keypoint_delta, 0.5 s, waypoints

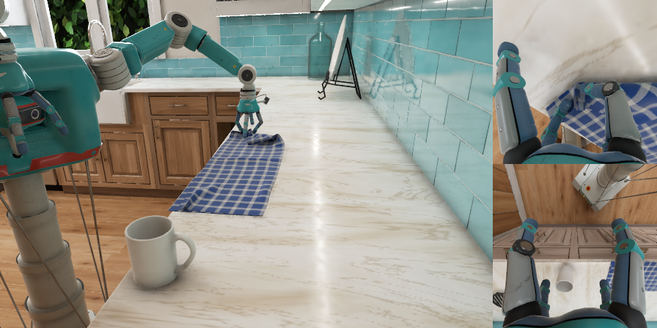R -402 168 601, 0 100 0, 81 0 58, 126, tips 0 -73 123, 72 0 123, 0 72 123, -72 0 123. L -3 379 1340, -1 100 0, 99 1 -16, 23, tips 0 19 121, 92 0 112, 0 -17 120, -92 0 112. Camera 401, -1 36 93, 100 3 0

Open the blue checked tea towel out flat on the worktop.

R500500500 L507485539513499499487499503t500506502i505500496m500492503r498500498
